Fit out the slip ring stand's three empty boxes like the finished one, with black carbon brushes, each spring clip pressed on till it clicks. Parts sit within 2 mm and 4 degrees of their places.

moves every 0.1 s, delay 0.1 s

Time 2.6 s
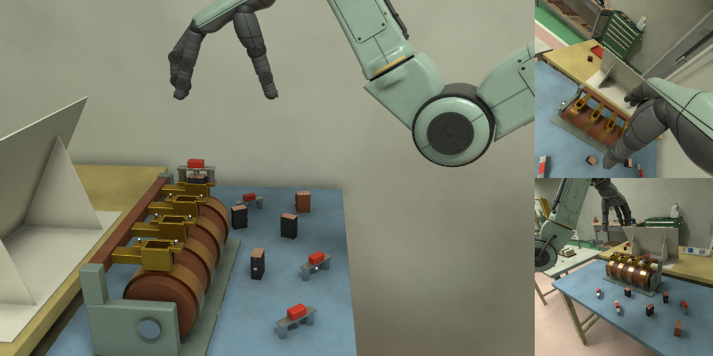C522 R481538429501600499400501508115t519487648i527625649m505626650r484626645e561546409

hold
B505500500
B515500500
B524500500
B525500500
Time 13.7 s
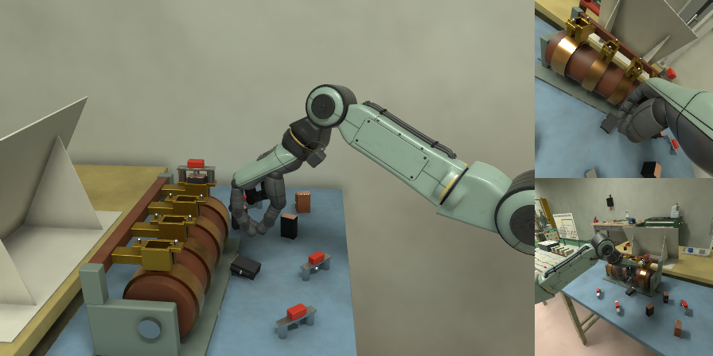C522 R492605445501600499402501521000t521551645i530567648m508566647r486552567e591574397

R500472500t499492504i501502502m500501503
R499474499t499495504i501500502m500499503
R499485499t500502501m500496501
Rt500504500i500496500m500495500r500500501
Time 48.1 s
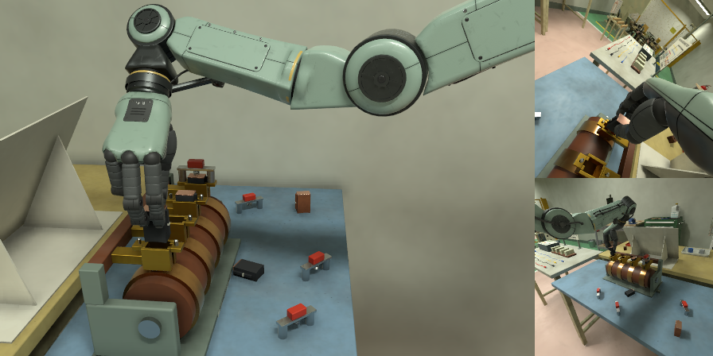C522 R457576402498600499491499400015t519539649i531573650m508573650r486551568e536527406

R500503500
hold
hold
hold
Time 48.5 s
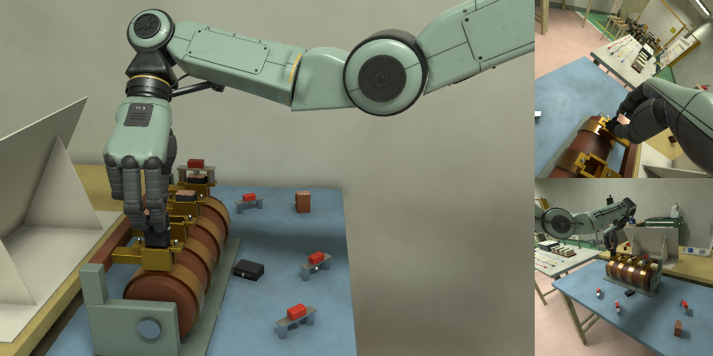C522 R457577402498600499491499400015t519539649i531573650m508573650r486551568e536527406

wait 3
R500500500500500499500
R500501500t500516495
R499501500
R500502500
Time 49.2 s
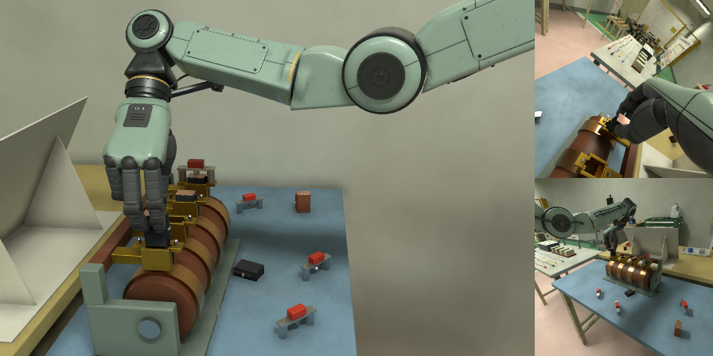C522 R457578402499600499491499400015t519539649i531573650m508573650r486551568e536526406

R500502500
R500502500
R500501500
R500501500
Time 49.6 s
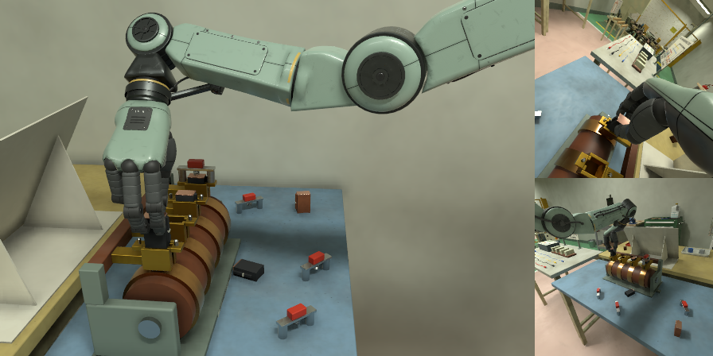C522 R457579402499600499491499400015t519539649i531573650m508573650r486551568e536526406

hold
hold
hold
R500501500
R500503500
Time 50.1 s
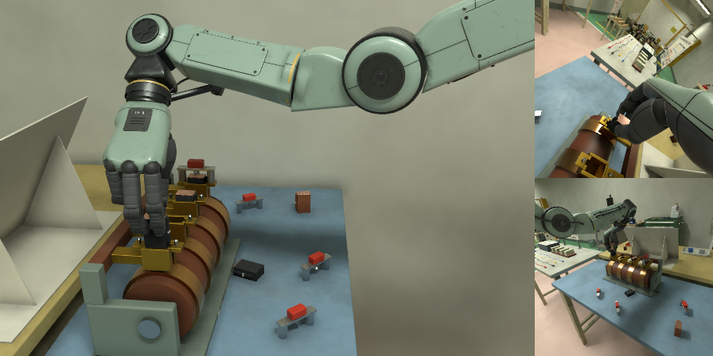C522 R457579402499600499491499400015t519539649i531573650m508573650r486551568e536526406

R500505500
R500505500
R501505500
R501505500
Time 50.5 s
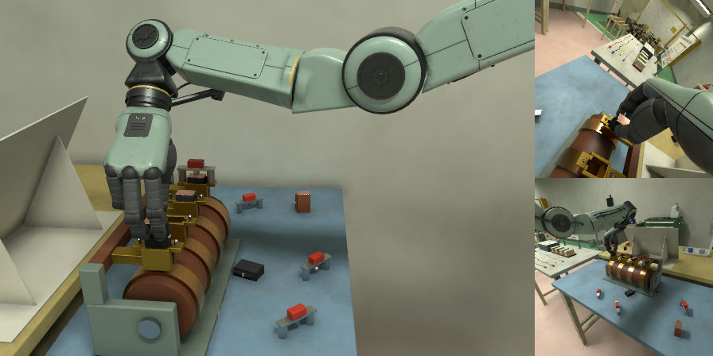C522 R457581402499600499491499400015t519539649i531573650m508573650r486551568e536526406

R500506500
R500506500
R500505500
R500504500
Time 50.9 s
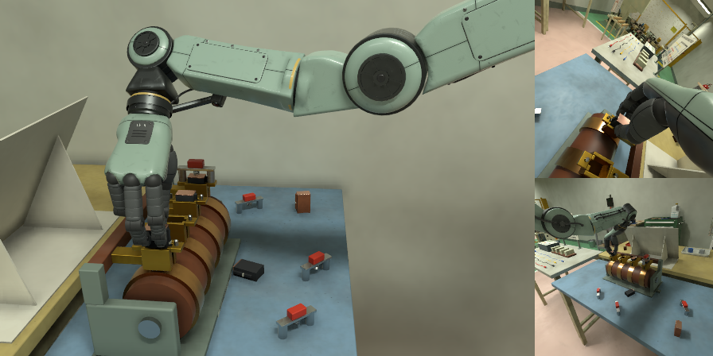C522 R457584402499600499491499400015t519539649i531573650m508573650r486551568e536527406

hold
hold
hold
R500500500t500508498i499496499m500495498
Rt499500500i500499500m500499500
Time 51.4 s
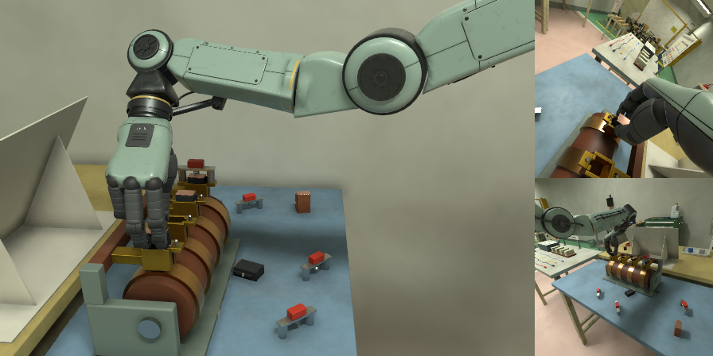C522 R457585402499600499491499400015t519539649i531573650m508573650r486551568e536527406

Rt500499500i500501500m500501500
hold
Rt500500499i500501500m500501500
Rt500499500i500501500m500501500
Rt500495500i500505500m500506500r500500501
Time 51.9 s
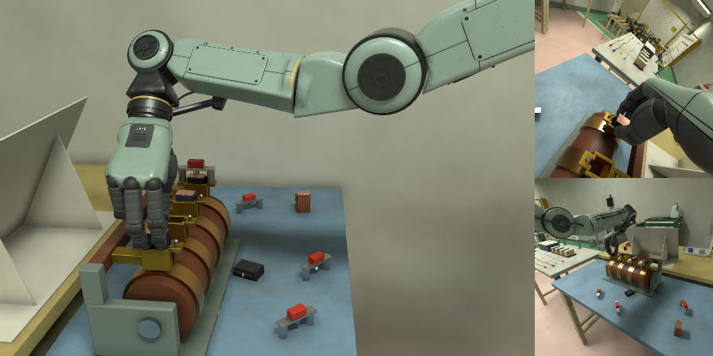C522 R457585402499600499491499400019t519537649i531575650m508575651r486551568e536527406

Rt500491500i500509500m500508500r500498506
Rt500494499i500507500m500506499r500499506
Rr500499506
Ri500499500r500499506
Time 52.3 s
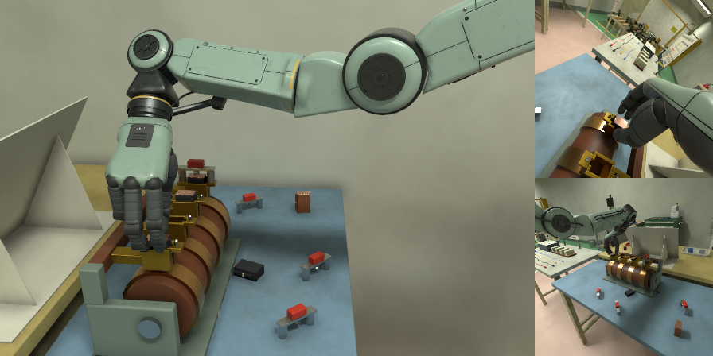C522 R457585402499600499491499400033t519530649i531582650m508582650r487550572e536527406

Rr500499505
Ri500499500r500499504
hold
hold
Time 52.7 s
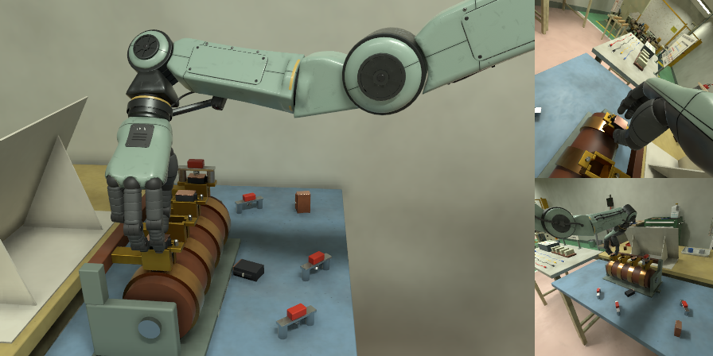C522 R457585402499600499491499400033t519530648i531582650m508582650r487549579e536527406

R500496500r500500501
R501491500500500501500
R502487500500501502500
R503486501501501502500
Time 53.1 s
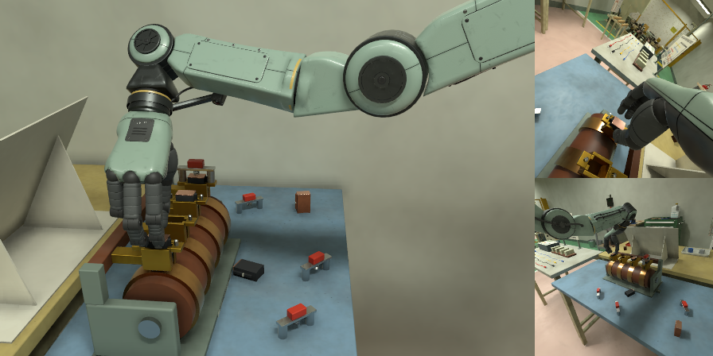C522 R457582402498600499491499400033t519530648i531582650m508582650r487549580e536527406

R505486503501501503500
R508488505501501504500
R511492508501502504500
R512494509501502504500
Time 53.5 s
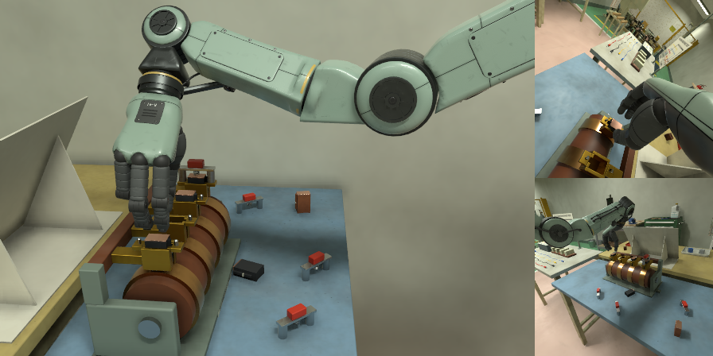C522 R459576404492600501489500401033t519530648i531582650m508582650r487549580e540534406

R512497508501501504500
R509499506501501503500
R505500503
hold
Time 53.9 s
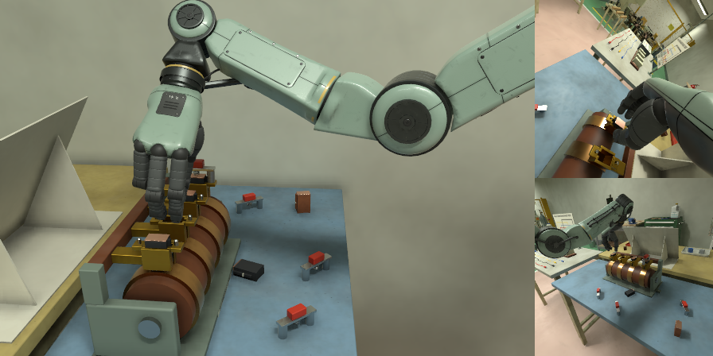C522 R463575407487599503487501401033t519530648i531582650m508582650r487549580e546541407

hold
hold
R500500500t500496502i499507502m499495497
Rt500483503i496520503m498480484
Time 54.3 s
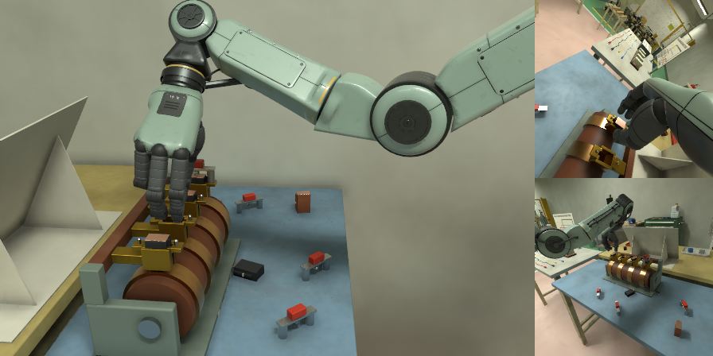C522 R464575407487599503487501401033t519530648i531582650m508582650r487549580e546541407

Rt501470502i493532501m499472463
Rt501467499i491531498m500478451
Rt501474497i493524496m501490459
Rt500484496i495512496m501497480
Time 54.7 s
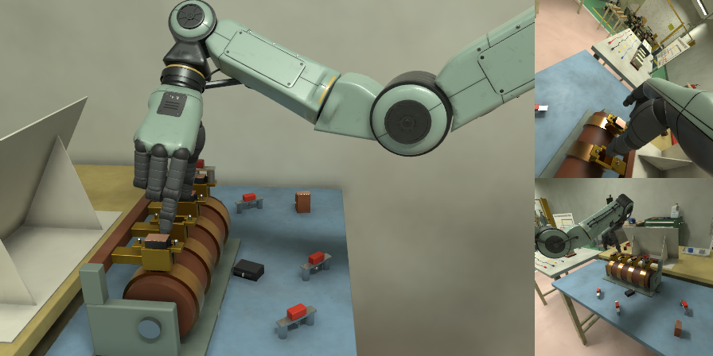C522 R464575407487599503487501401062t519503651i524613652m507554613r487549580e546541407

Ri498505498m501499493
Rt500497499m500500496
hold
hold
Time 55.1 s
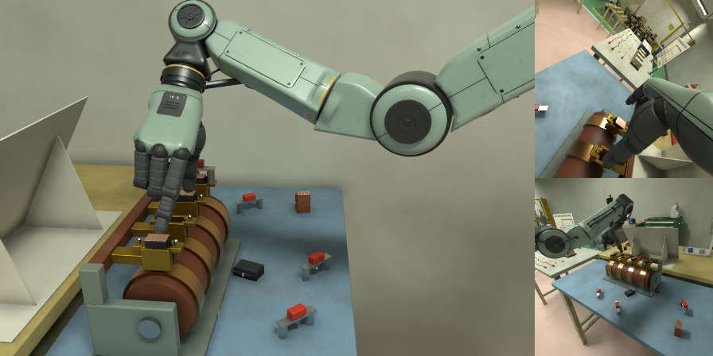C522 R464575407487599503487501401081t520487647i520621650m508552591r487549580e546541407

R503500503500501501500t500508501i500497500
R507500506501502502500t500512501i500494500
R510500509501502503500t500514501i500491500
R513501512501502504500t500512500i500493499
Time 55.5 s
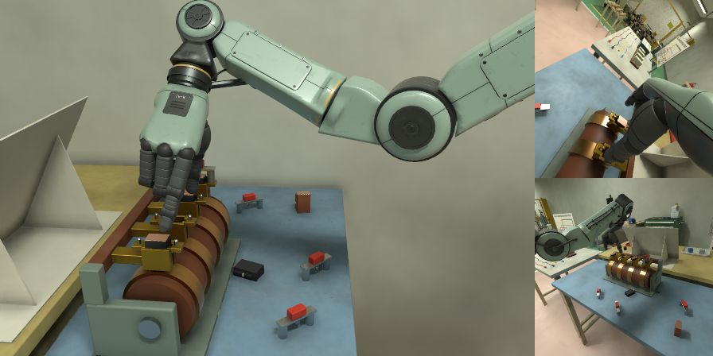C522 R465575409485599504485502401068t520496649i520615651m507552590r487549580e548543407

R517502515501503505500t500511500i500492499
R519503517501504505500t500511500i500492500
R519504517501505505500t500511500i500490500
R519505517501504505500t500511500i500489500
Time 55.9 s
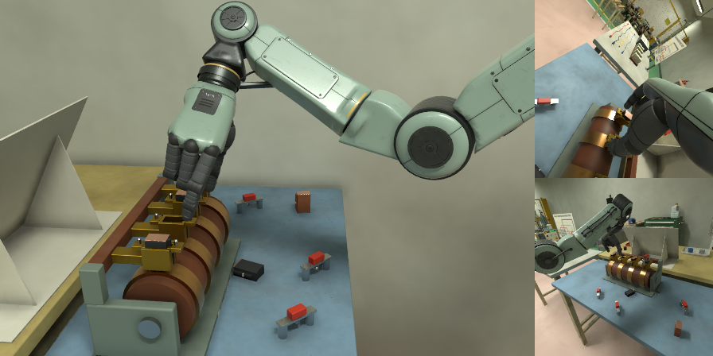C522 R471576415479598506481502402052t520508649i520606650m507552590r487549580e556550409

R518506517501504505500t500510500i500489500
R516507516501504505500t500499500i500499500
R515507515501504504500t500503500i500496500m500500499r500500499
R515507515501504504500t500499500i500499500m501500500r500499500
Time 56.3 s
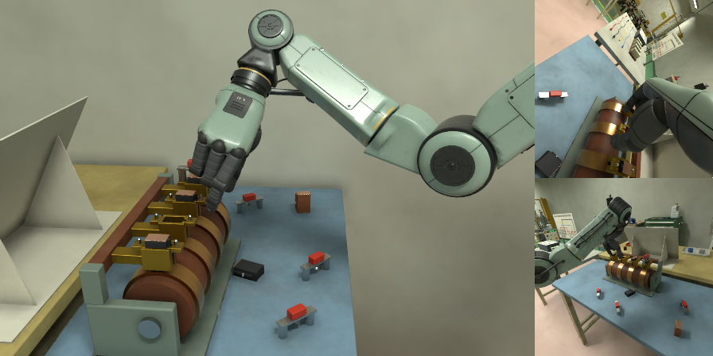C522 R479579423470595509473501404037t520518649i520596650m507552590r487549580e565557410

R513508514502503504500t500504500i500495500r500499500
R512509513502503503500t499500500i500499500r500500501
R510509512501503503500t500506499i500494499m500500499r500501499
R508509512501503503500t500501500i500499500m499500500r500501500
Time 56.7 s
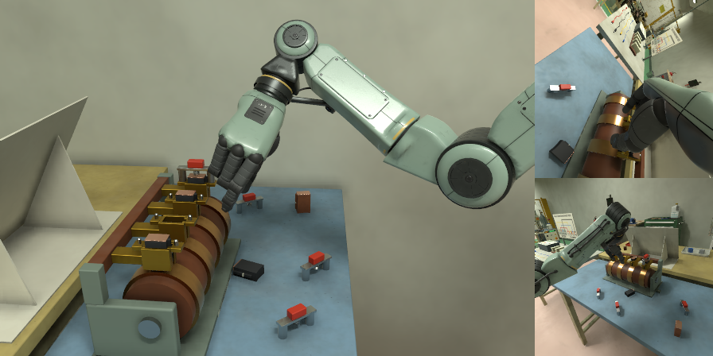C522 R485582430466593513468501405033t519520649i520592650m508552589r487548580e573562410

R507510511501503502500i500499500
R505510511501504502500t500505500i500494500m500500499r500500499
R504512510501503502500t500501500i500499500m500500501r500499500
R504514510501503502500t500504500i500497500m501500500
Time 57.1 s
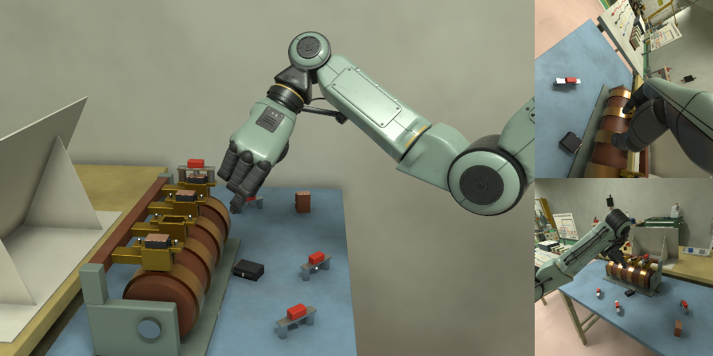C522 R487586435463592515463501407027t520524649i520588650m508552589r487549579e578565410

R504517510501503502500t500498500i500503500m500500501r500500501
R504519510501503502500
R504521508501503502500
R503521507502503502500i499500500
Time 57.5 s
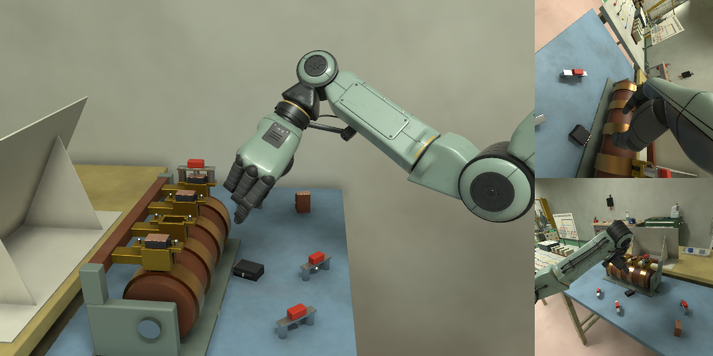C522 R489594440461590518459501409029t520523649i520590650m508552589r487548580e582567409

R503523507501503502500
R503524508501502501500
R502523507501502501500
R501522505
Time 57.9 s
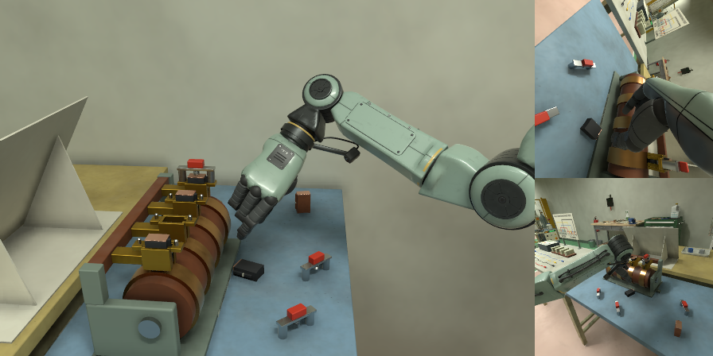C522 R490604443460589521456501410029t520523648i519590650m508552589r487549580e585569407

R501522504
R500521503
R498520503
R496520503
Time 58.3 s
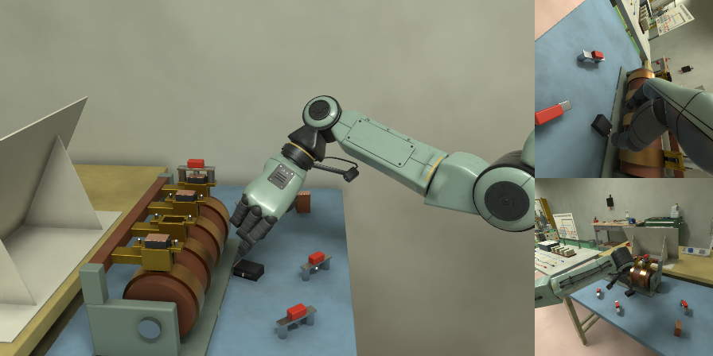C522 R490614445460589521455501410029t520523648i519590650m508552589r487549580e587570407

R495517502
R496514501
R497511501
R497508500
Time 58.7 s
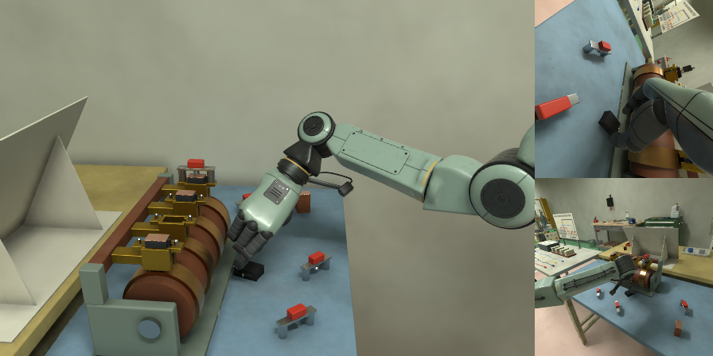C522 R488622446460589521455501411029t520523648i519590650m508552589r487549580e586569407

hold
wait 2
R500500500
hold
hold
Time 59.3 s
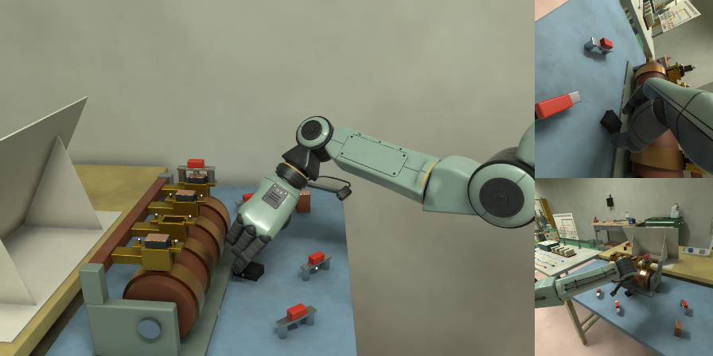C522 R487623446460589521455501411029t520523648i519590650m508552589r487549580e585569408

hold
R500503500
R500507499
R499508499
R500508500
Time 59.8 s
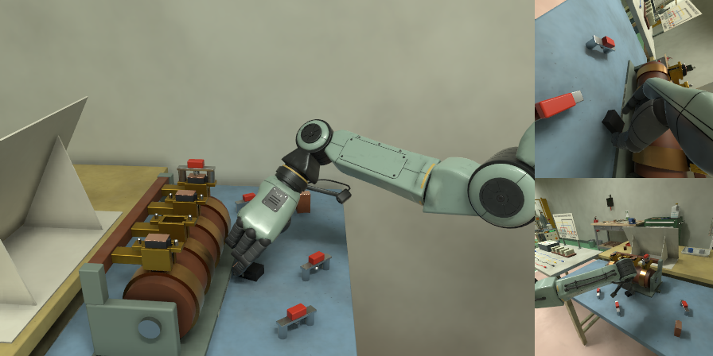C522 R487625446459589521455501411029t520523648i519590650m508552589r487549580e585569408

R500507500
R500506500
R500505500
R501504500
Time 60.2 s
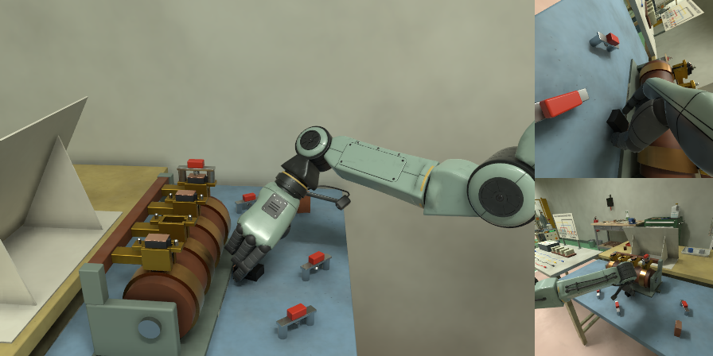C522 R487628446460589521455501411029t520523648i519590650m508552589r487549580e585569408

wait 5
Rt500503500i500497500
R500500500t500505500i500495500
hold
Rt501504500i501495500
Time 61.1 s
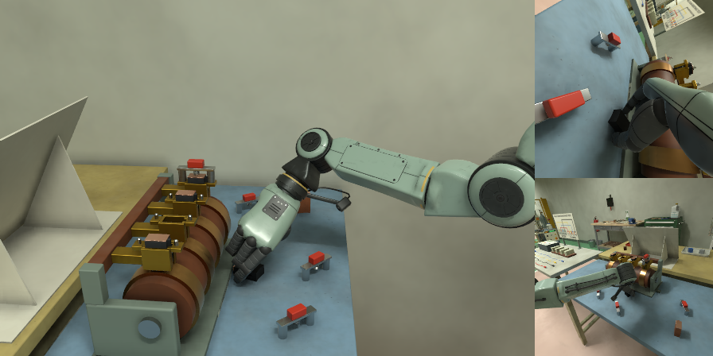C522 R487629446459589521455501411028t519524648i519589650m508552589r487549580e585569408

Rt501503500i501495500
Rt500503500
Rt500503500i500495500
Rt500503500i500495500
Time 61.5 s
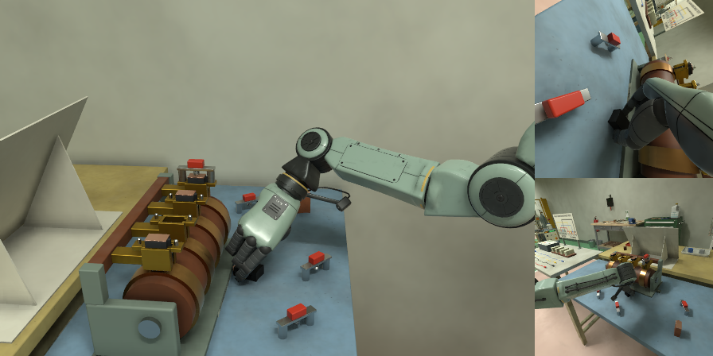C522 R487628446459589521455501411020t519529649i520584650m508552589r487549580e585569408

Rt500500501i500494500
Rt500502499i500497499
Rt500506498i501493498m500500498r500500497
Rt501510498i501492498m500500496r500500496
Rt501509498
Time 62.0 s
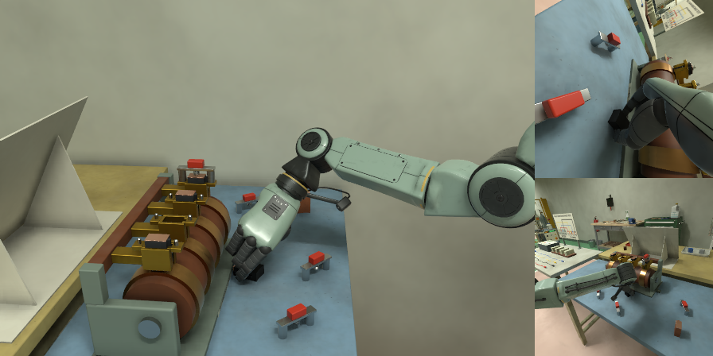C522 R487628446459589521455501411017t519530648i520582650m508552588r487549578e585569408

Ri501492498m500500496r500500496
Ri501491498m500500496
Rt500504500i501494499m500500496r500500497
Rt500505499i501493499m500500496r500501497
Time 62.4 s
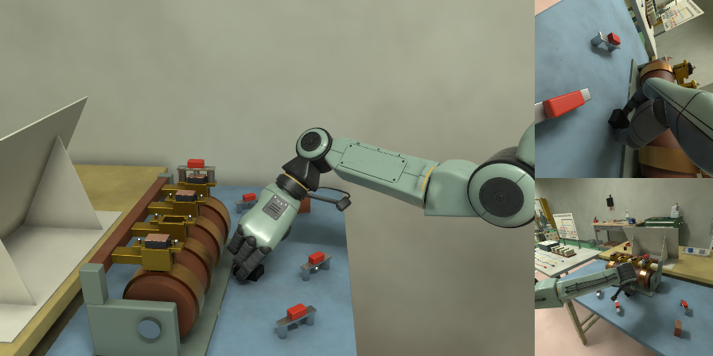C522 R487628446459589521455501411017t520531648i520582650m508552584r487549574e585569408

Rm500500496r500501497
Rt501507499m500500496r500501497
Rt500508498i501492498r500501497
Ri501491498m500501498
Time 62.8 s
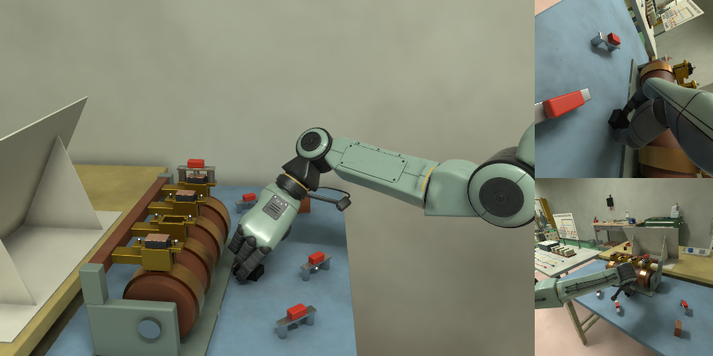C522 R487628446459589521455501411017t520531648i520582650m508552578r487550570e585569408

Rt500509498i501490498m500501498r500501498
Rt501508499i501491499m500502498r500501498
Ri501491498
R500500500
R501499499t501509498
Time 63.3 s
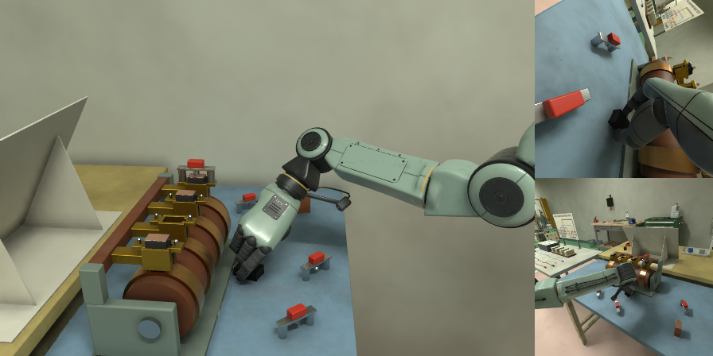C522 R487628446459589521455501411018t519531649i520581650m508554576r486551567e585569408

R503498498t501506499i501494499r500500501
R505497496t500504499i500496499m500499502r500500502
R506498496m500499504r500499503
R505499496m500499505r500499504
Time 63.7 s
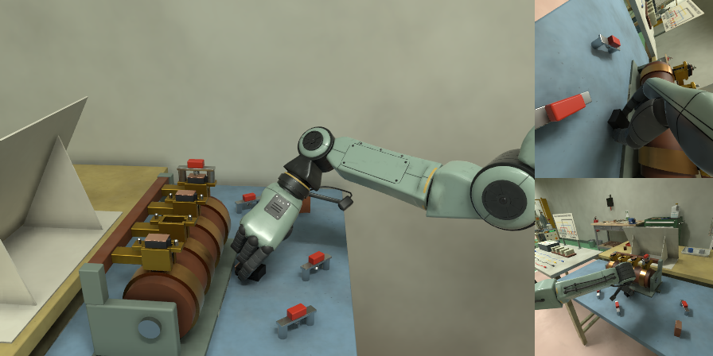C522 R488628445460589521455501411018t520531649i520581650m508554576r486551568e586570407

Rt500505499
R501500499t501506499i501495499
Rt501507499i501494499m500500499r500500499
Rt500508499i501493499m500500498
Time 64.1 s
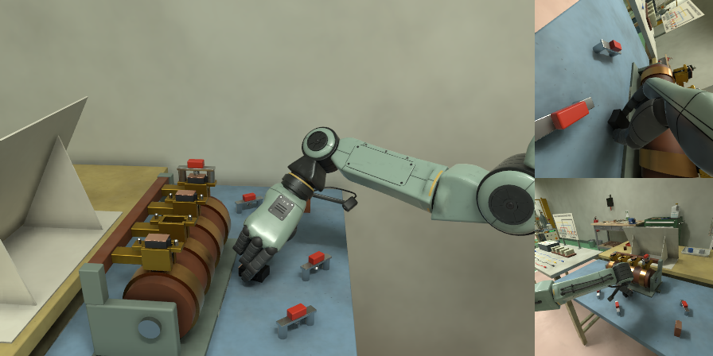C522 R490628444459589521455501411018t520530649i520582650m508553580r486550572e588571405

Rt500508498i501492498m500501497r500501497
Rt500509498i501490498m500501497
Rr500501498
Ri501491498
Rm500500499
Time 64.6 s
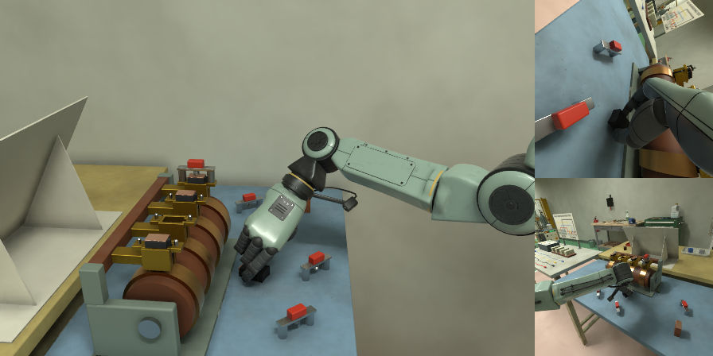C522 R490628444460589521455501411018t520531649i520581650m508554577r486551568e588571405

R500499499500502501500
R500499498500503501500
R502500496500505500500
R502499495500508500500
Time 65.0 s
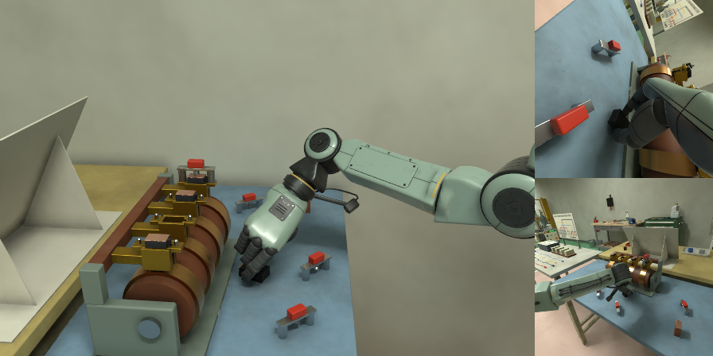C522 R490627443460589523452501412018t519531649i520581650m508554576r486551568e589571404

R503499493500510500500
R503499491501512500500
R503499491501514500500
R503499492500514500500
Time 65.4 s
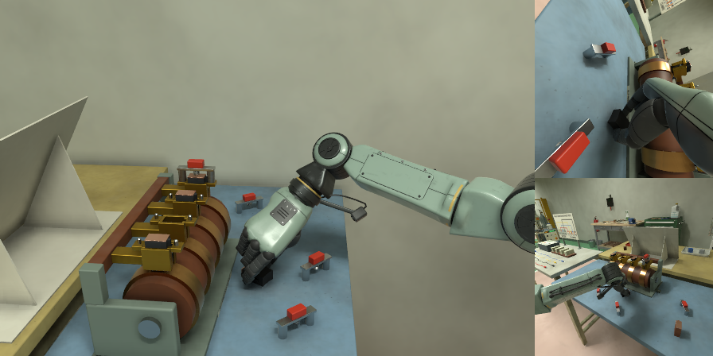C522 R491627441464589528440501420018t519531649i520581650m508554576r486551568e594574399

R503499493500514501500
R502500494500514501500
R502500494500514500500
R502499494500514500500
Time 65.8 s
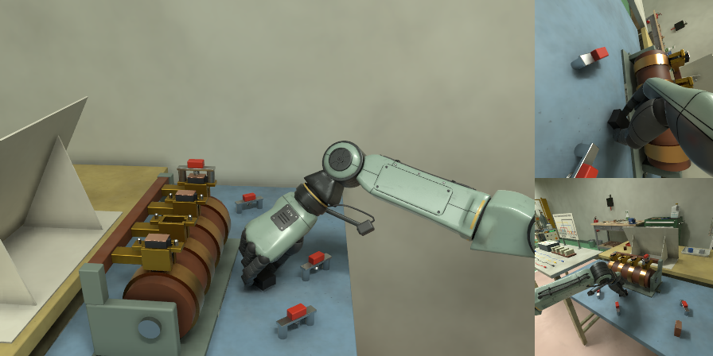C522 R493627438471589536423501437018t519531649i520581650m508554576r486551568e600577392

R502500494501513500500
R501500495501513500500
R501500495500514501500
R501499495500514501500
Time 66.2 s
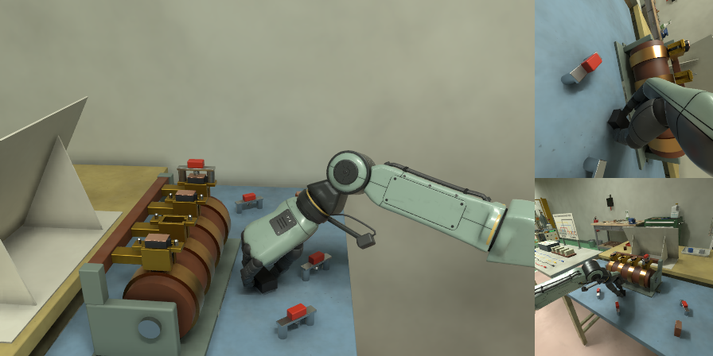C522 R494627436480589541411501454018t519531649i520581650m508554576r486551568e604579387

R502500495500514500500
R501500496500514500500
R501500496501514500500
R501500497501514500500
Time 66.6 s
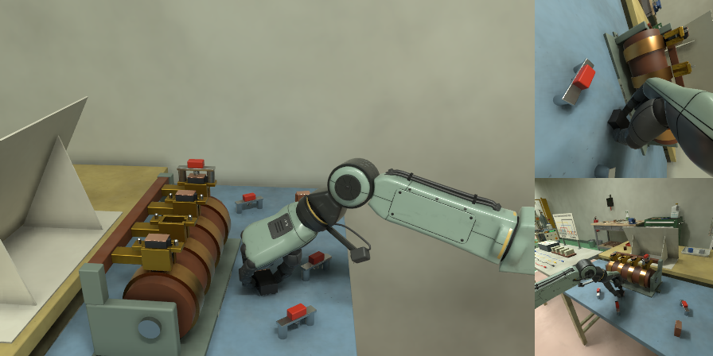C522 R495627434489589545403501475018t519531649i520581650m508554576r486551568e607579384

R501500497500514500500
R500500497500514500500
R500500498500512500500
R500500499500510500500
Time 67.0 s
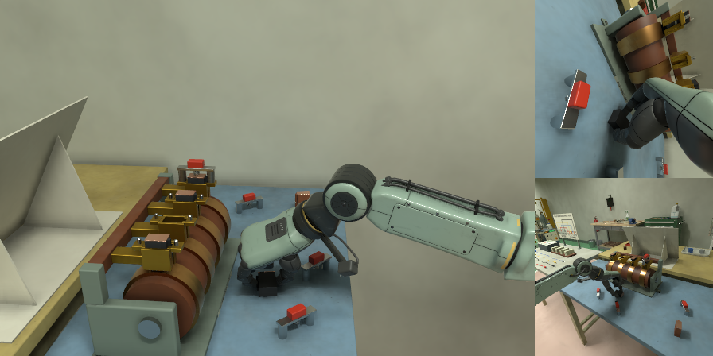C522 R496627433499589546400501496018t519531649i520581650m508554576r486551568e607580382

R500500499500509500500
R500500500501507500500
hold
R500499499500501500500
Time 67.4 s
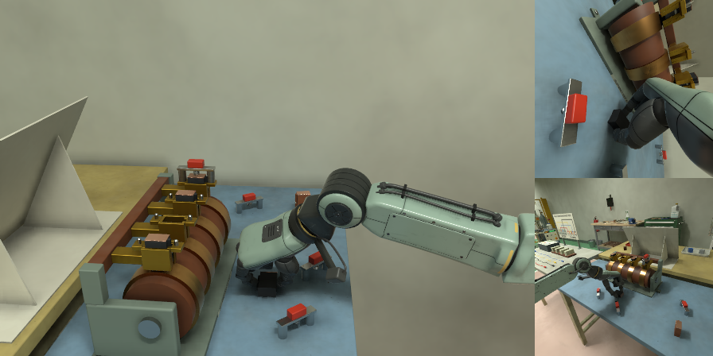C522 R496627433504589546400501508018t519531649i520581650m508554576r486551568e606579381

hold
hold
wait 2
R500502500
R501503500
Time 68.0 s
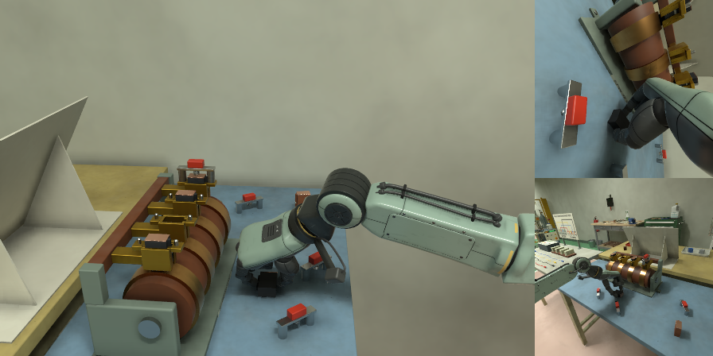C522 R496627433504589546400501508018t519531649i520581650m508554576r486551568e606579381

R501503500
R500503500
hold
hold
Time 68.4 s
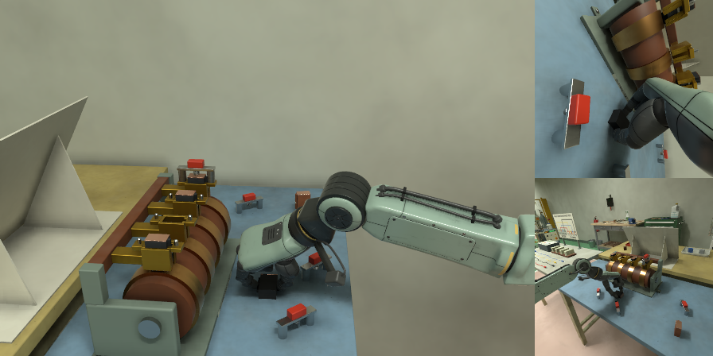C522 R496628433504589546400501508018t519531649i520582650m508554576r486551567e606579381

Rt501507499i501494499r500500499
Rt500502500i500498500r500500499
Rt500499500i500501500r500500501
Rr500500501
Rt500499500i500501500
Rt500499500i500501500
Rt500497500i499503500
Rt501493500i500507500m500499504r500499503
Rt501493500i500507500m500499507r500499506
Rt501494500i500507500m500500507r500499506
Rt501496500m500500507r500499506
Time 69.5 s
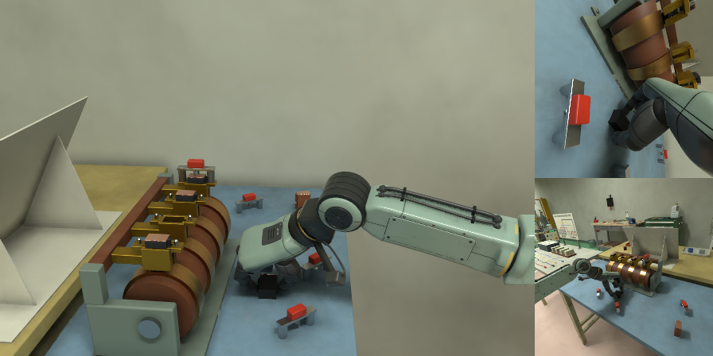C522 R496628433504589546400501508028t519524649i520588650m508553579r486551571e606579381

Rm500500506r500498505
Rt501501500m500499506r500498505
Rt501507499i501495499m500499502r500499502
Rt501511499i501490499m500500497r500500497
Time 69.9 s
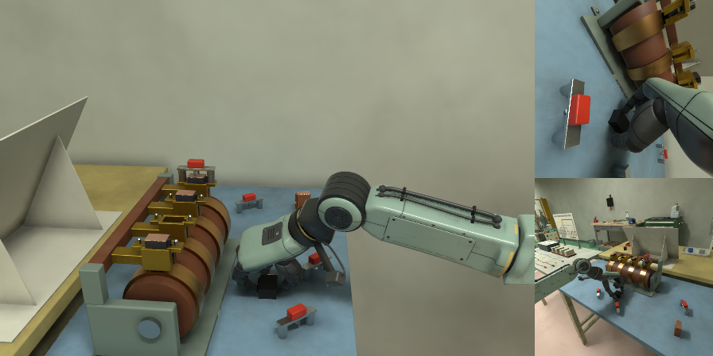C522 R496628433504589546400501508032t519521649i519592650m508553588r487548578e606579381

Rt501511499m500500496
Rm500500496
Rt500502500m500500496r500500497
R500500501498500500500t500497501i499504501m500500496r500500497
